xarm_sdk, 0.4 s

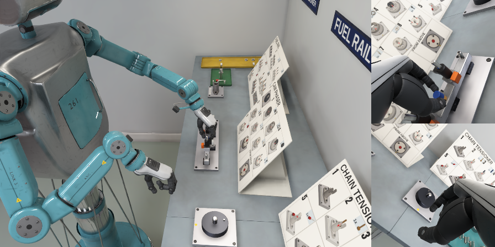R 400 -171 1022, 0 0 -100, 100 0 0, 22, tips 15 21 124, 15 73 125, 6 43 74. L 516 207 937, -1 0 -100, -87 49 1, 7, tips 16 -31 124, 16 -62 125, 6 -44 63. Base. Camera 579 -750 1704, -13 80 -58, 99 12 -6
right.set_servo_cartesian([399.8, -170.7, 1022.4, 179.9, 0.0, 90.1])
right.set_gripper_position(191)
right.move_thumb(15.1, 21.4, 124.2)
right.move_index(15.5, 72.8, 125.2)
right.move_middle(6.1, 43.1, 74.4)
left.set_servo_cartesian([516.0, 207.4, 936.6, 179.4, -0.6, -119.0])
left.set_gripper_position(63)
left.move_thumb(16.2, -31.1, 124.2)
left.move_index(15.8, -62.4, 125.0)
left.move_middle(6.3, -44.0, 62.6)
base.move(0.0, 0.0, 0.0)

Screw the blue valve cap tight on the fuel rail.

right.set_servo_cartesian([400.0, -170.9, 1022.2, 179.9, 0.0, 90.1])
right.set_gripper_position(192)
right.move_thumb(15.4, 21.7, 124.3)
right.move_index(15.4, 72.6, 125.1)
right.move_middle(6.1, 43.2, 74.7)
left.set_servo_cartesian([517.8, 207.3, 936.8, 179.4, -0.2, -70.9])
left.set_gripper_position(79)
left.move_thumb(15.9, -29.6, 124.4)
left.move_index(15.8, -62.9, 125.1)
left.move_middle(6.3, -43.4, 66.8)
